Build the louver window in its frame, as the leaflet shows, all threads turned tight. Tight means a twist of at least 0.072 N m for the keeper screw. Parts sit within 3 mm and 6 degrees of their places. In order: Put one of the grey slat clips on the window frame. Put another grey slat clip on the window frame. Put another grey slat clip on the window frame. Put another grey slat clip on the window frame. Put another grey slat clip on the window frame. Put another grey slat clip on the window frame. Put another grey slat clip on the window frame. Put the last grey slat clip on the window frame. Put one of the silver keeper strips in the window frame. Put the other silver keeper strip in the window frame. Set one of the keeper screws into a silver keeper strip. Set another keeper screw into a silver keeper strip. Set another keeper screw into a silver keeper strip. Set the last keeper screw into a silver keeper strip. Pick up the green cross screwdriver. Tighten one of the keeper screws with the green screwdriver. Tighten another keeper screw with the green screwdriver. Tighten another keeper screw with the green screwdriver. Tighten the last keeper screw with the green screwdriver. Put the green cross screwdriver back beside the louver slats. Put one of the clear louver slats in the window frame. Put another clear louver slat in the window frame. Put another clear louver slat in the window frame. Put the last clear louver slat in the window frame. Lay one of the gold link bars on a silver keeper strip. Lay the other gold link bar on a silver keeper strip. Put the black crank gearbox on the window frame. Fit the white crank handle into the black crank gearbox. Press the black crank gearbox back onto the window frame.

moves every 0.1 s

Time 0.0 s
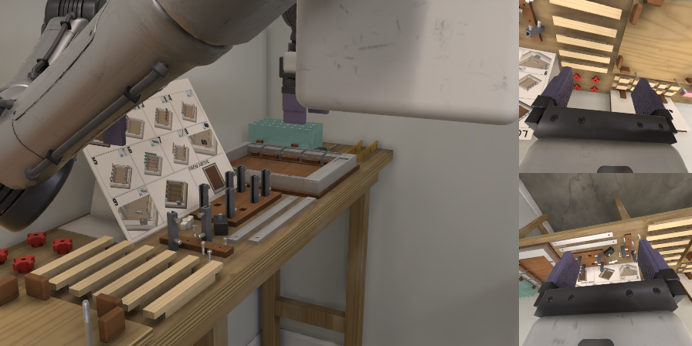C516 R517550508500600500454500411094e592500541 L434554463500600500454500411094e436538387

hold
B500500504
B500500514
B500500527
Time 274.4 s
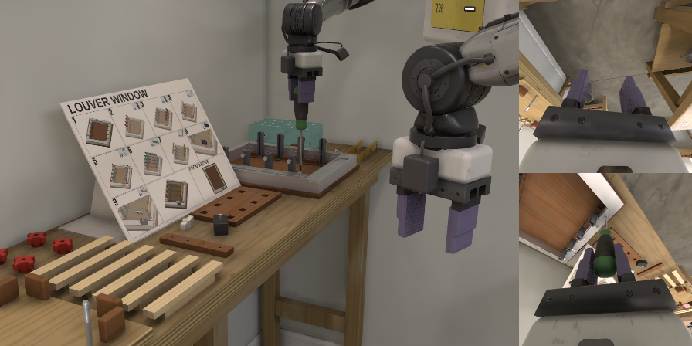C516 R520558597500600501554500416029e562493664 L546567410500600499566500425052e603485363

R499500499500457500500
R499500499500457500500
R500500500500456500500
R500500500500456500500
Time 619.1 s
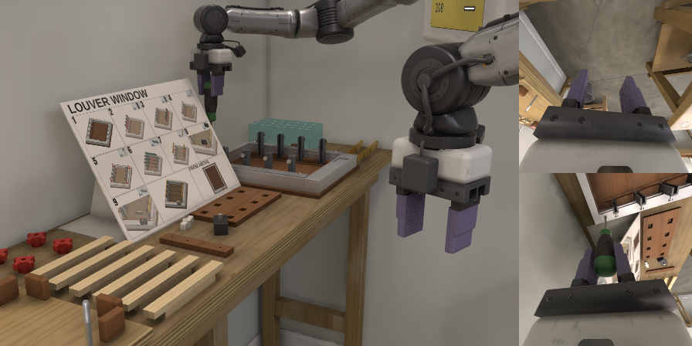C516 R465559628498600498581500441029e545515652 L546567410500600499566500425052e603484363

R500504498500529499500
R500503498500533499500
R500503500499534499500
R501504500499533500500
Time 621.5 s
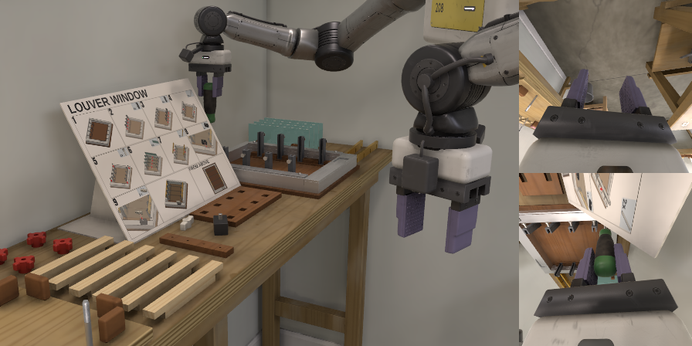C516 R465560627497600497407498537029e544530643 L546567410500600499566500425052e603484363

R501503500500519500500
R500503500500510500500
R500503500500504500500
hold
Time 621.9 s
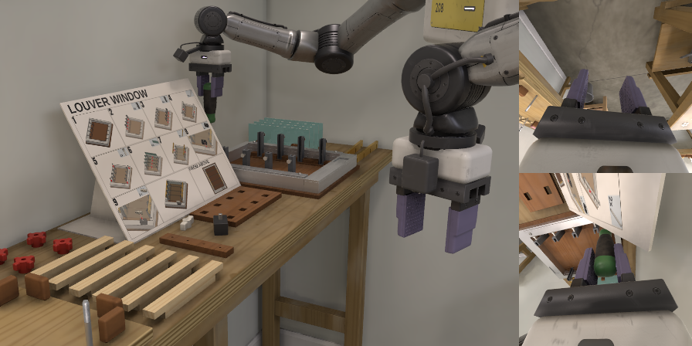C516 R465560627497600497413499549029e544532642 L546567410500600499566500425052e603484363

hold
R500502499501498500500
R500501499501496500500
R500499499e500495503
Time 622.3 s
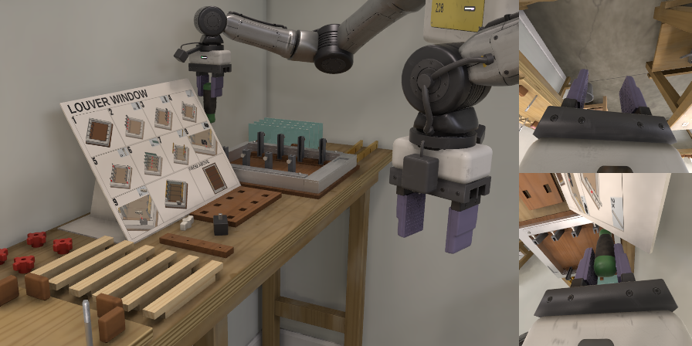C516 R465560627497600498412498547029e544532642 L546567410500600499566500425052e603484363

R500497500
R499496500e500492505
R499496500
R500495501
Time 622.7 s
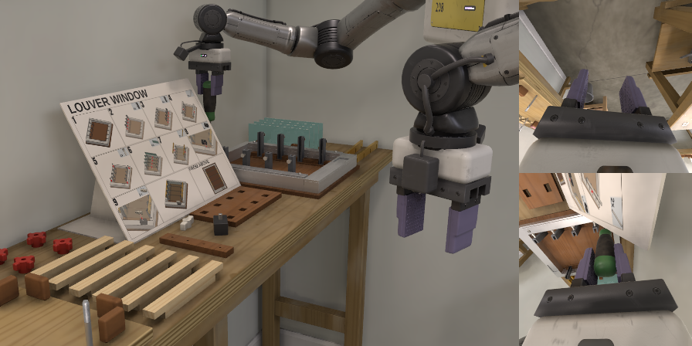C516 R464558627497600498411498546029e544529644 L546567410500600499566500425052e603484363

R501496500500497500500
R500497500500488500500
R499499500500478500500
R500500500501464501500e501489507
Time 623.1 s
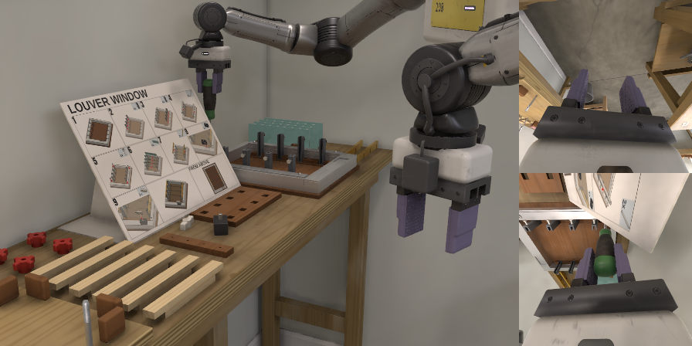C516 R464557627498600498403498524029e544527644 L546567410500600499566500425052e603484363

R500500500501453501500
R500499501501448501500
R500499500501447501500
R501500500501448501500
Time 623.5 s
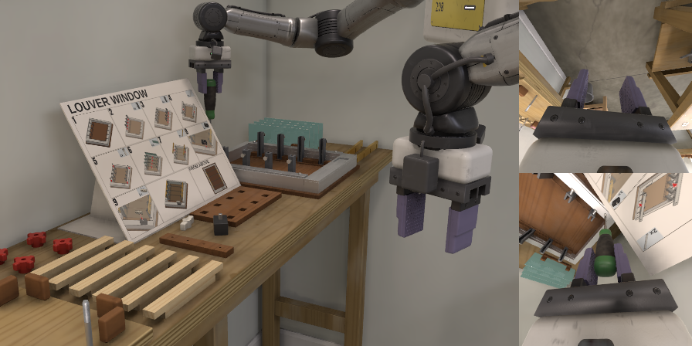C516 R465557627497600498413497450029e544522648 L546567410500600499566500425052e602484363

R501500499501448501500
R501499500501447501500
R501499500501447501500
R501500501501447501500
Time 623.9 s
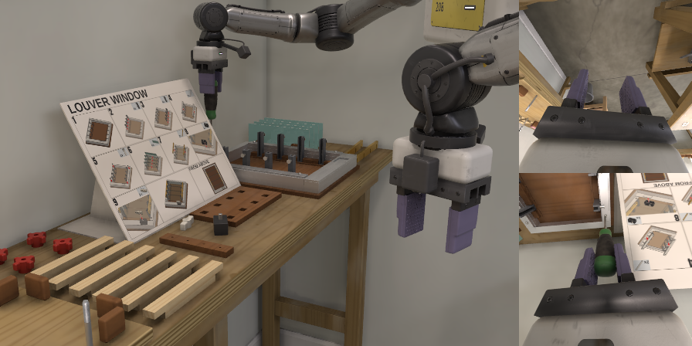C516 R465557627498600498464497407029e545519650 L546567410500600499566500425052e602484363

R500500501501447501500
R500500500502447501500
R500501500502447501500
R500501501501447501500
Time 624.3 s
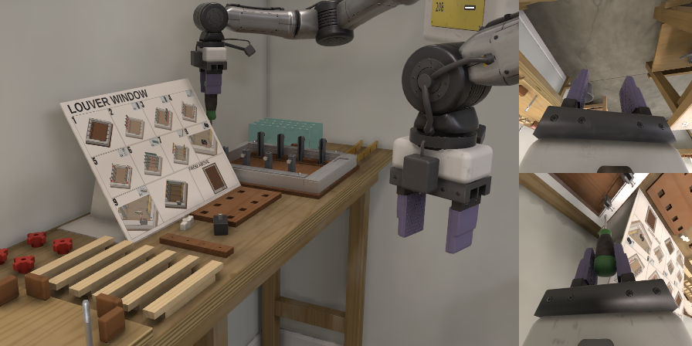C516 R465558627498600498549499413029e544516651 L546567410500600499566500425052e602484363

R500501501501449501500
R500501501501458501500
R499500500501470500500
R499500500501484500500
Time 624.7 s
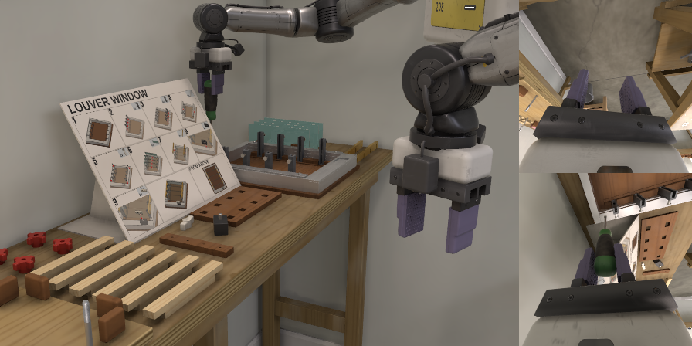C516 R465558627499600498587501451029e544514651 L546567410500600499566500425052e602484363

R500500499
R500500500500499500500
hold
hold
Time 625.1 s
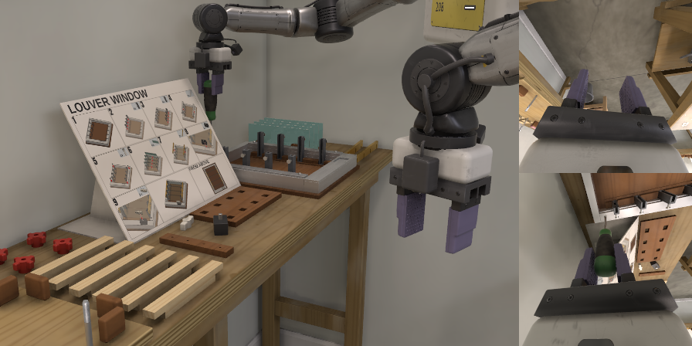C516 R465558627498600499589501454029e544514651 L546567410500600499566500425052e602484363

R500500499
R499500498
R499500498
R499500498
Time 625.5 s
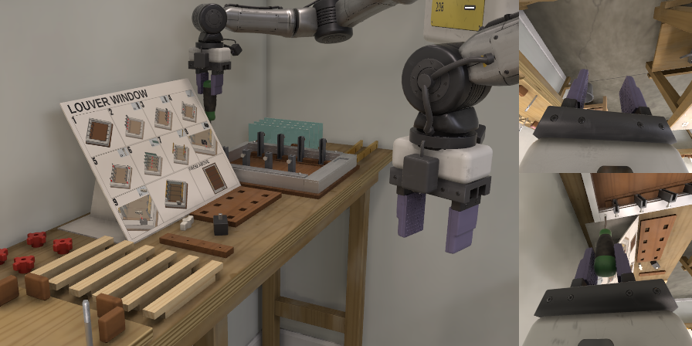C516 R465558627498600499588501453029e544514651 L546567410500600499566500425052e602484363

hold
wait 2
R500501500
R500502501
R500503501
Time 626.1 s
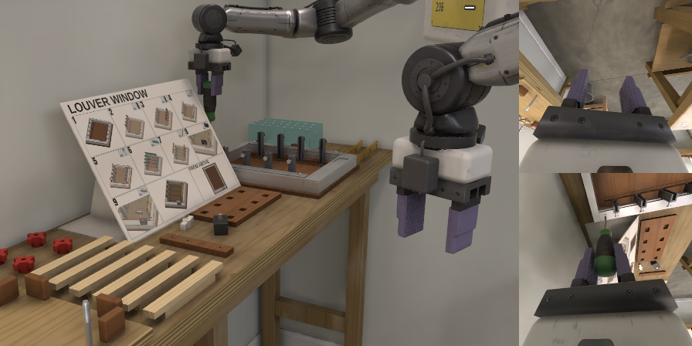C516 R465559627498600499588501453029e543515651 L546567410500600499566500425052e602484363

R500504500
R500504500
R500504500
R500504500500501500500
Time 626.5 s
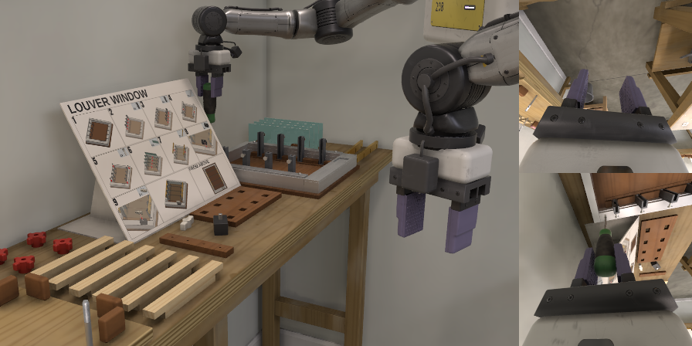C516 R464560627499600498588500453029e544515651 L546567410500600499566500425052e602484363

R500504500500503500500
R500504500500506500500
R502504500500509501500
R502504500500510501500
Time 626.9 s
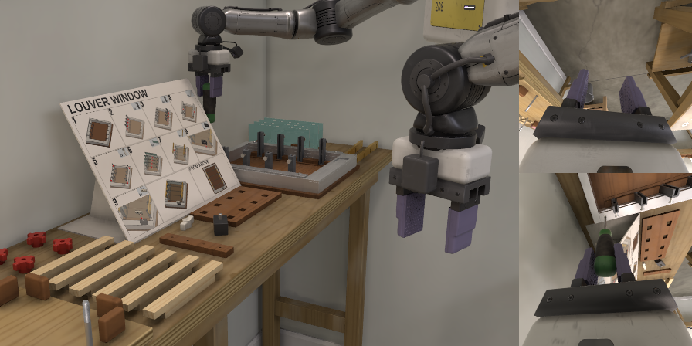C516 R464560627499600498584500446029e544515651 L546567410500600499566500425052e602484363

R500503500500510500500
R499503500500510499500
R500503499500511500500
R500503499500511500500
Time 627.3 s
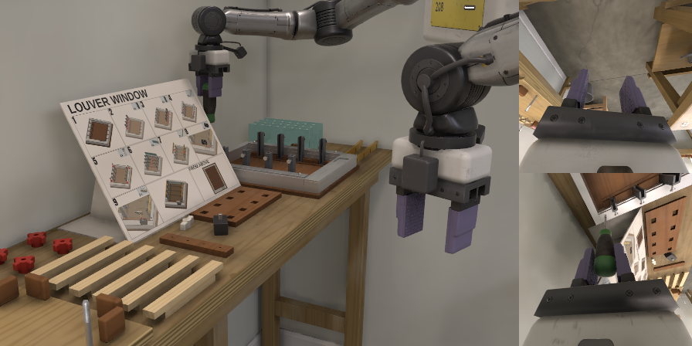C516 R464560627499600498575500434029e544516650 L546567410500600499566500425052e602484363

R500503499500511500500
R500503499500511500500
R502503499500510501500
R502503499500510501500
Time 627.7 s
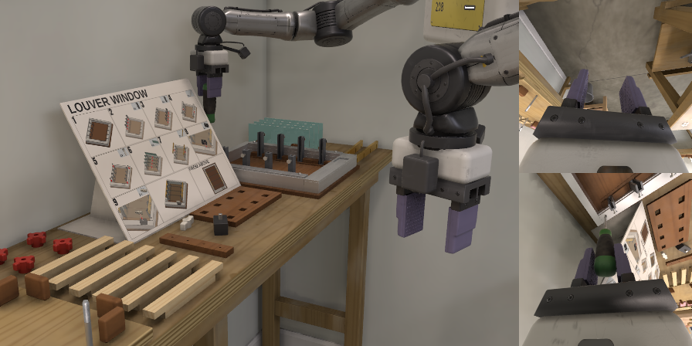C516 R464560627498600499564500423029e544516650 L546567410500600499566500425052e602484363

R500503501499511500500
R501503501499511500500
R501503499500511500500
R501503499500510500500
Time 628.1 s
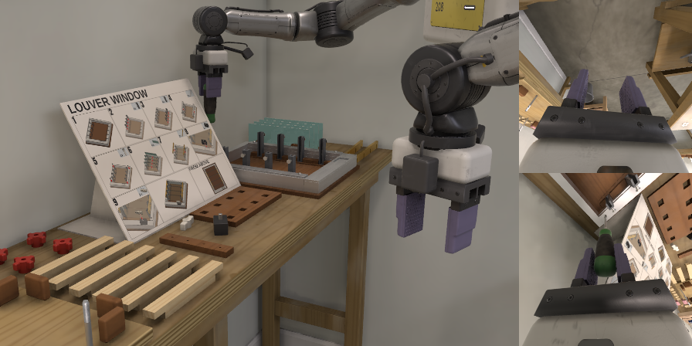C516 R465560627498600498553499415029e544517650 L546567410500600499566500425052e602484363

R499504499500510499500
R501503499500511500500
R501503499500511500500
R501504500499511500500
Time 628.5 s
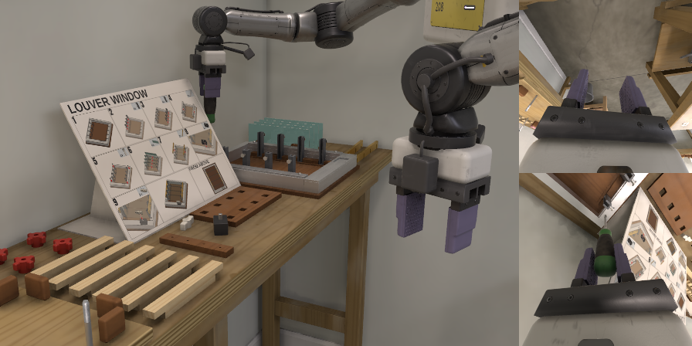C516 R465560627498600498538499407029e544518650 L546567410500600499566500425052e602484363

R499503500499511499500
R501503499500510500500
R501504499500510500500
R501504500499511500500
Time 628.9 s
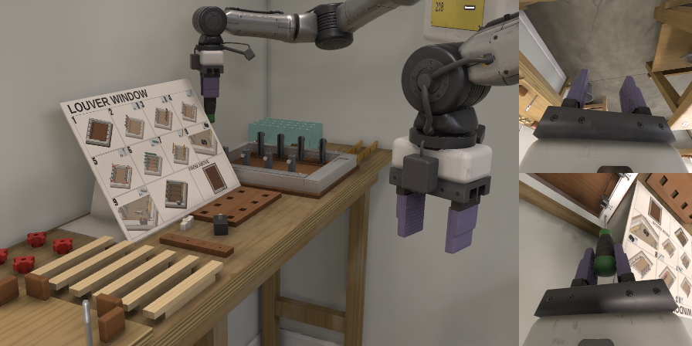C516 R464560627498600498523499403029e544518650 L546567410500600499566500425052e602484363

R501503498500511500500
R501503498500511500500
R501504500499510500500
R501504500499510500500
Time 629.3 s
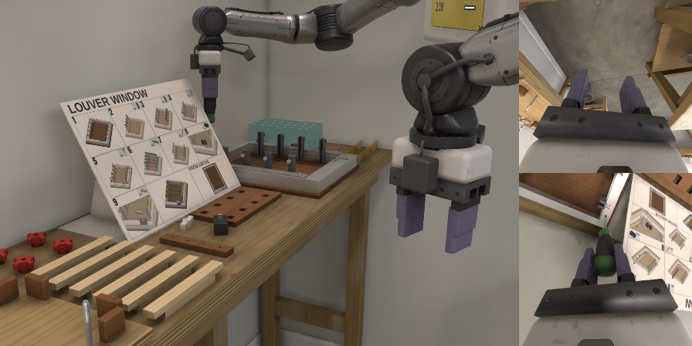C516 R464560627498600498508498400029e544519649 L546567410500600499566500425052e602484363

R501504498500511500500
R499503498500511499500
R499504500499510499500
R500503500499511500500
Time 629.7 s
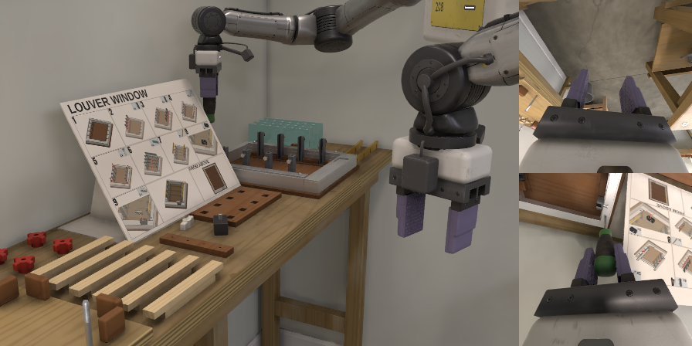C516 R464560627499600498493498400029e543520649 L546567410500600499566500425052e602484363

R502504500499511501500
R500504498500510500500
R500503498500510500500
R500503500499511500500
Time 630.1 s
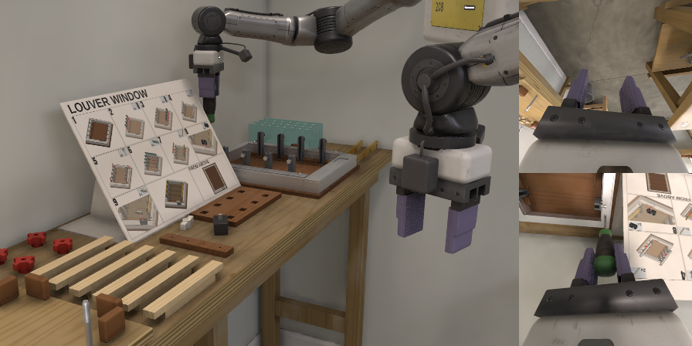C516 R464560626499600499477498403029e544520648 L546567410500600499566500425052e602484363

R500503499499511500500
R500504499499511500500
R500503498500510500500
R502503499499509501500
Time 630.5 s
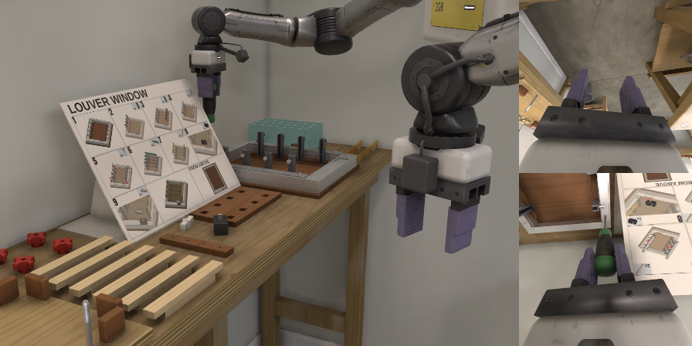C516 R464560627499600498462498407029e544521648 L546567410500600499566500425052e602484363

R502503499499508501500
R500503499499505500500
hold
hold
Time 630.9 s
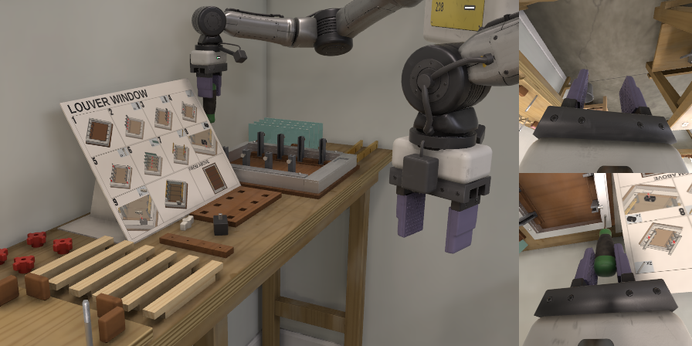C516 R464560627498600499456498410029e544522648 L546567410500600499566500425052e602484363

hold
hold
R500504500499502500500
R500504500499504500500
R502504499499505501500
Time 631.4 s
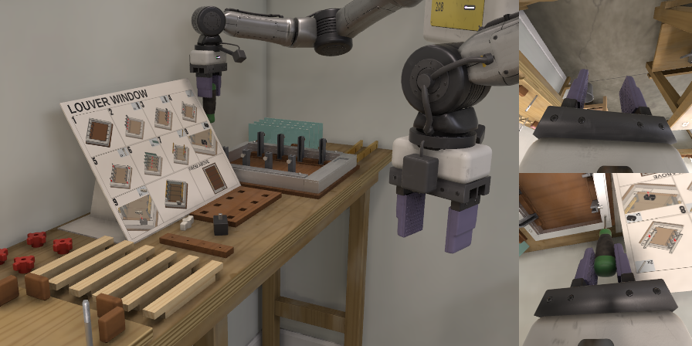C516 R464560627499600498453497412029e544522648 L546567410500600499566500425052e602484363

R502504498500506501500
R500503499499508500500
R500504499499508500500
R500503499499508500500
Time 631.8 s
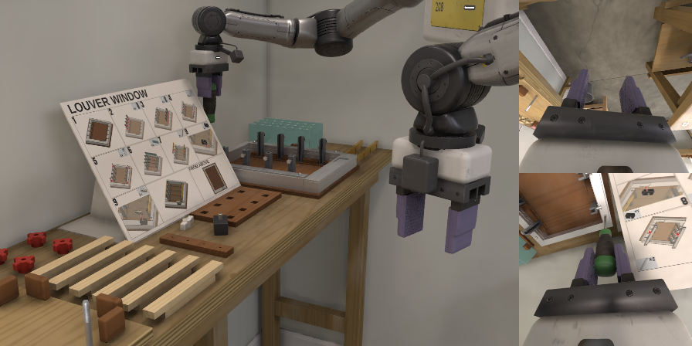C516 R464560627498600498444497417029e544522647 L546567410500600499566500425052e602484363

R500503499499508500500
R500504499499508500500
R500503499499507500500
R500503498500507500500
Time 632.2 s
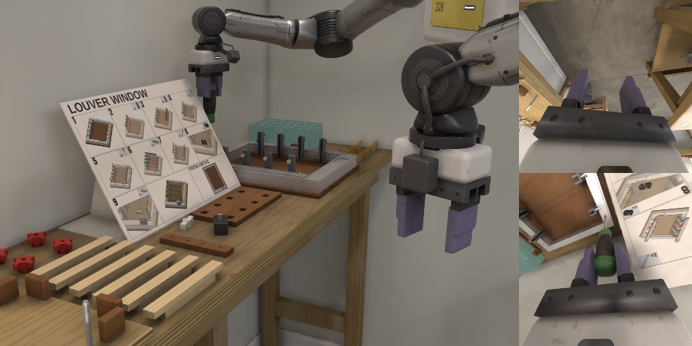C516 R464560627498600498436497423029e544523647 L546567410500600499566500425052e602484363

R500504498500508500500
R501504499499508501500
R501503499499508501500
R500503499499508500500
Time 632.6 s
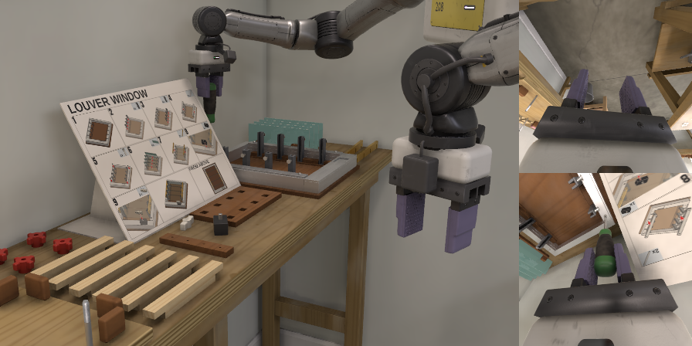C516 R464560627498600498427497431029e544523647 L546567410500600500566500425052e602484363

R500504499499508500500
R500503499499508500500
R501503499499507501500
R499504499499507500500
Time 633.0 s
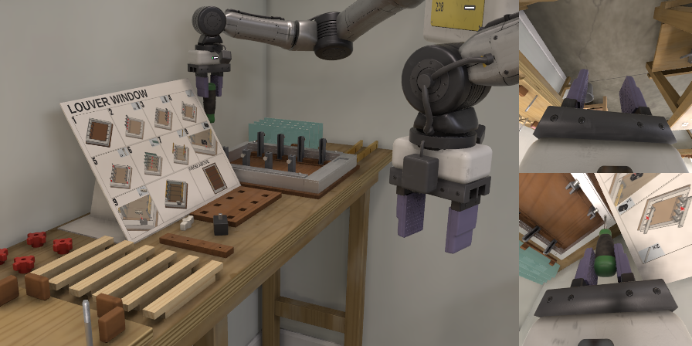C516 R464560627498600498420497440029e544524646 L546567410500600499566500425052e602484363

R500504499499508500500
R501503498500506501500
R501503498500504501500
R499504499499503500500
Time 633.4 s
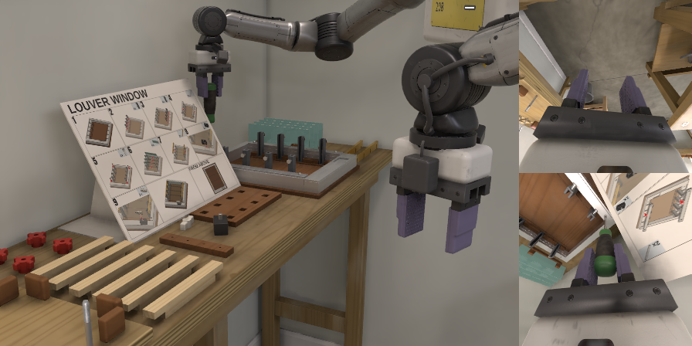C516 R464560627498600499416497446029e544525646 L546567410500600499566500425052e602484363

R499504499499503500500
R501503499499503501500
hold
R501504499499502501500
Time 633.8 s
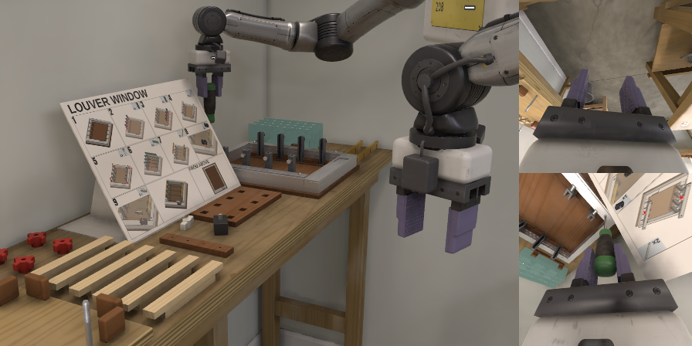C516 R464560627498600498414497449029e544525646 L546567410500600499566500425052e602484363

R499504499499503500500
R499503499499503500500
R501503499499503501500
R501503498500503501500
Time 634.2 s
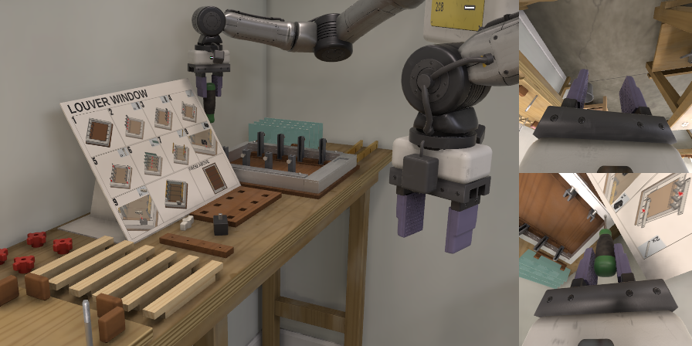C516 R464560627498600498412497453029e544525646 L546567410500600499566500425052e602484363

R499504499499503500500
R499504499499505500500
R501503499499507501500
R501503497500508501500
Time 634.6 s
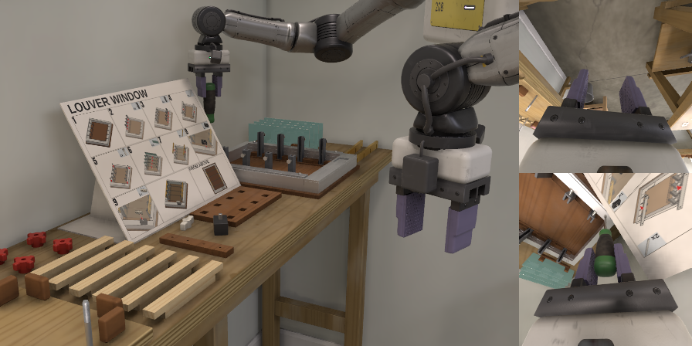C516 R464560627498600498409498458029e544525646 L546567410500600499566500425052e602484363

R499503499499507500500
R499504499499505500500
R501503499499504501500
R501503498500503501500
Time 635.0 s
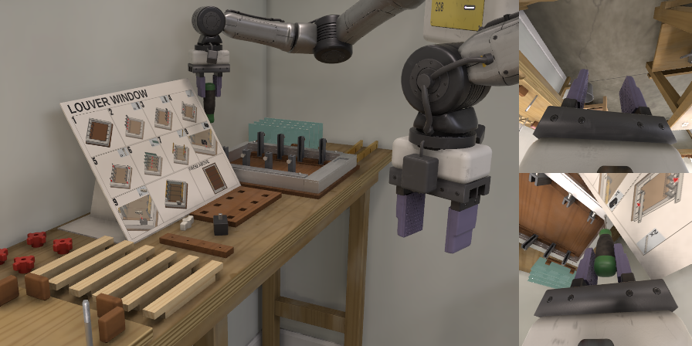C516 R464560627498600498406498466029e544526645 L546567410500600499566500425052e602484363

R501504499499503501500
R499504499499503500500
R499503499499503500500
R501503498500503501500
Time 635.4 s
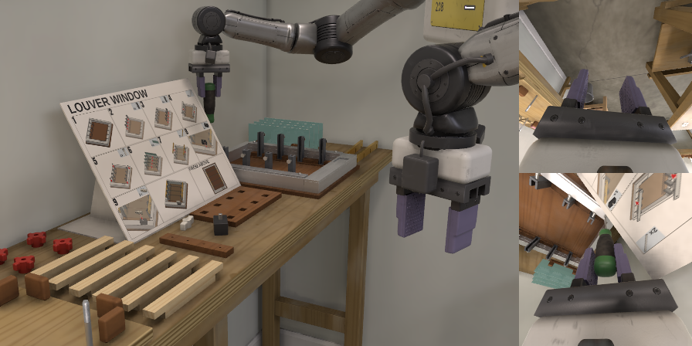C516 R464560627498600498405498469029e544526645 L546567410500600500566500425052e602484363

R501503499499503501500
R501503499499503501500
R499503499499503500500
R499504499499503500500
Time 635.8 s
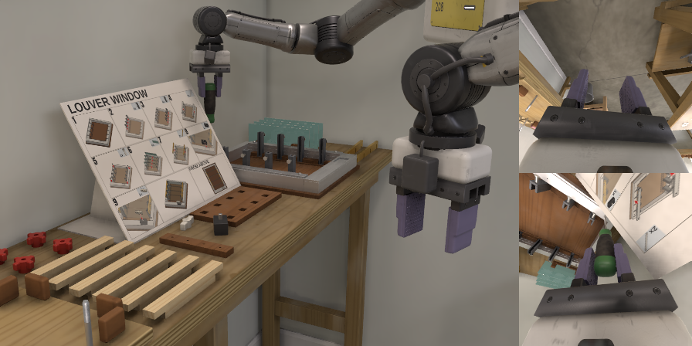C516 R464560627498600498404497473029e544526645 L546567410500600500566500425052e602484363

R499503499499503500500
R500503499499503501500
R500503498500503501500
R500504498500503501500
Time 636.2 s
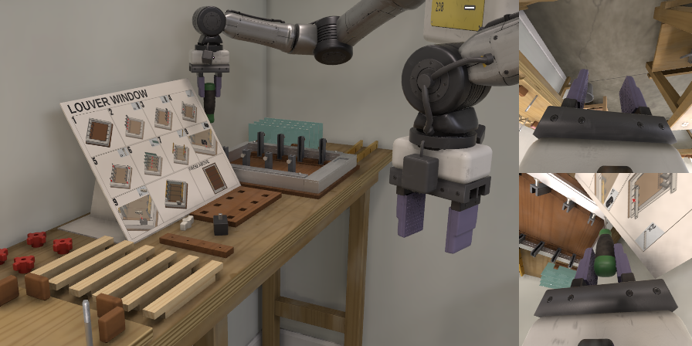C516 R464560627498600498403498477029e544527645 L546567410500600499566500425052e602484363

R500503498
R500503499499503501500
R500503499499503501500
R500503499499503501500
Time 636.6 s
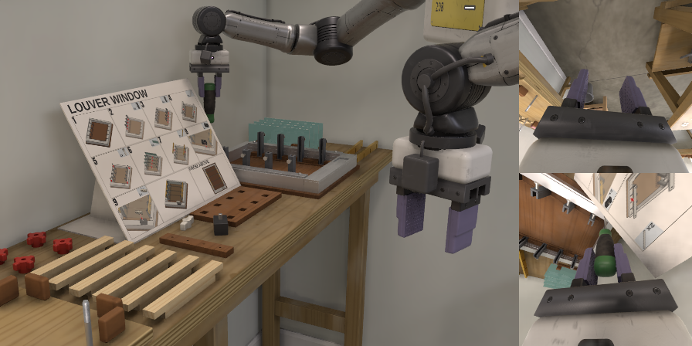C516 R464560627498600499402498481029e544527645 L546567410500600499566500425052e602484363

R500504499499503501500
R500504499499503501500
R500500499500500500500
hold
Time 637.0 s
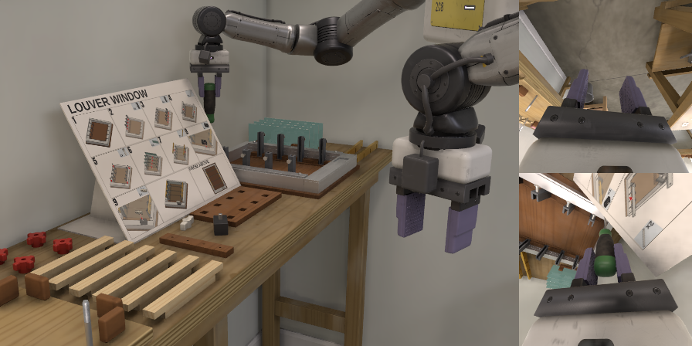C516 R464560627498600499401498483029e544527644 L546567410500600499566500425052e602484363

hold
hold
R500500500
hold
R500501500
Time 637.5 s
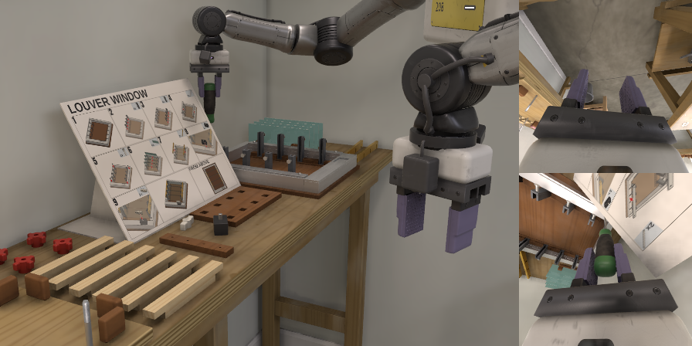C516 R464560627498600499402498483029e544527645 L546567410500600499566500425052e603484363

R500503500
R500504500
hold
R500504499500501500500
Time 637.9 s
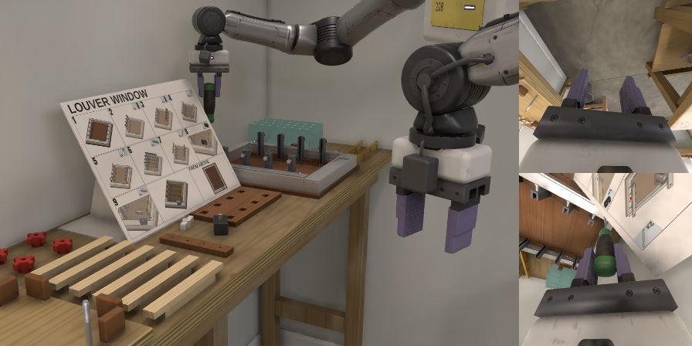C516 R464560627498600498402498483029e544527644 L546567410500600499566500425052e602484363

R500504499500503500500
R500503499500504500500
R502503499500504501500
R502504499500504501500
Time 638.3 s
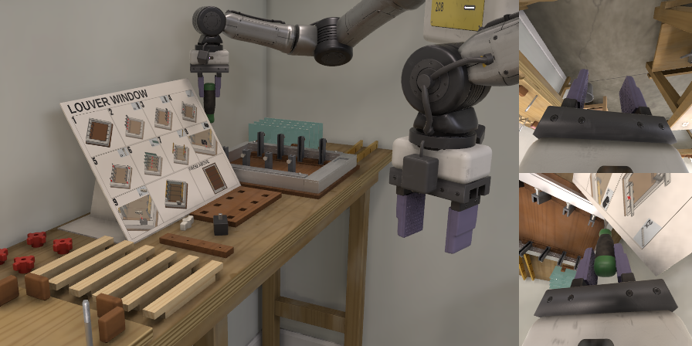C516 R464560627498600499401498487029e544527644 L546567410500600499566500425052e602484363

R500503499500504500500
R500503499500504500500
R500504499500503500500
hold
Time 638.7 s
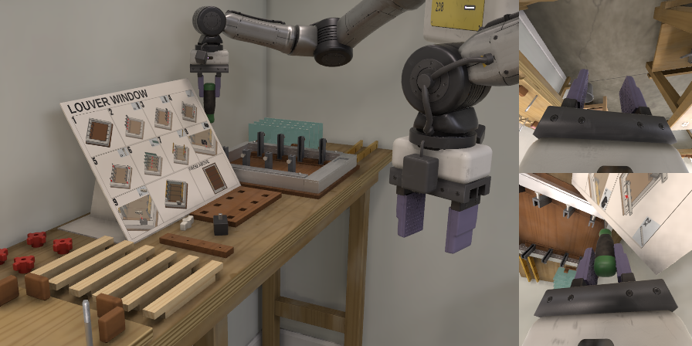C516 R464560627498600499400498492029e544528644 L546567410500600499566500425052e602484363

R500503499500502500500
hold
R500504499500502500500
hold
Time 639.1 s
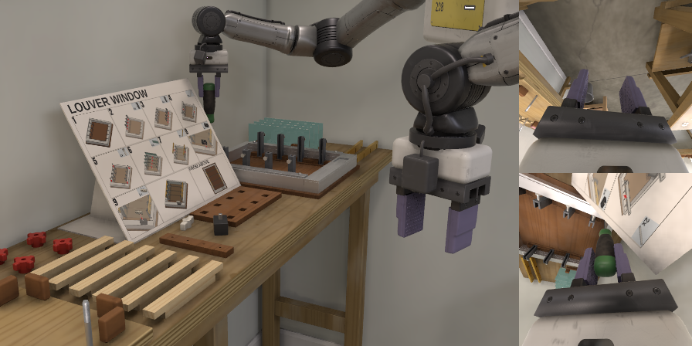C516 R464560627498600499400498494029e544528644 L546567410500600499566500425052e602484363

hold
hold
R501504499500501501500
R502504501499502501500
R500503501499504500500
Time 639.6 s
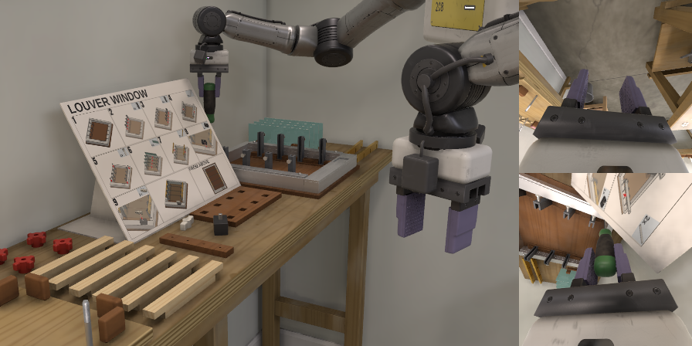C516 R464560627498600498400498496029e544528644 L546567410500600499566500425052e602484363

R500503499500506500500
R500504498501507500500
R500504499500507500500
R500504499500507500500
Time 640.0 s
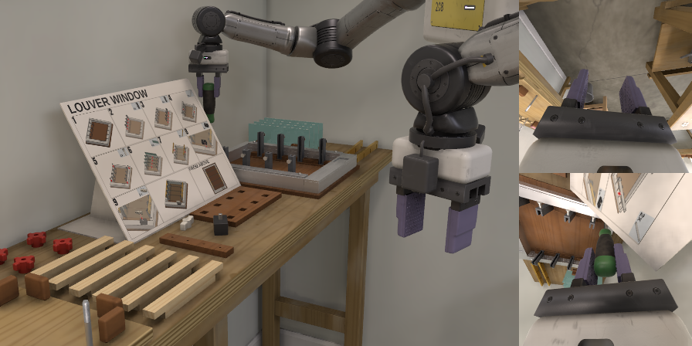C516 R464560627499600498400499505029e543529643 L546567410500600499566500425052e602484363

R501504499500507501500
R501503499500507501500
R500503501499507500500
R500504501499507500500
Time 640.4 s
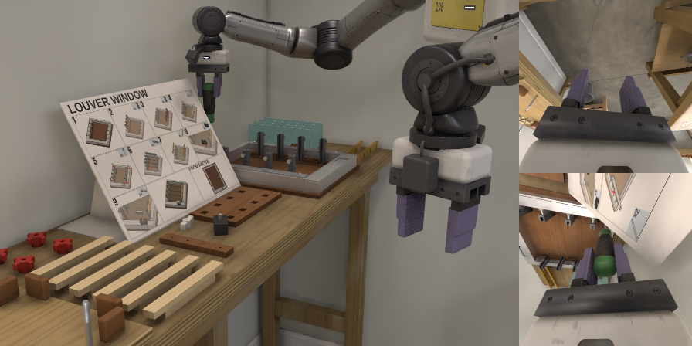C516 R464560627498600498401499514029e544529643 L546567410500600499566500425052e602484363

R500503499500506500500
hold
R500504499500503500500
hold
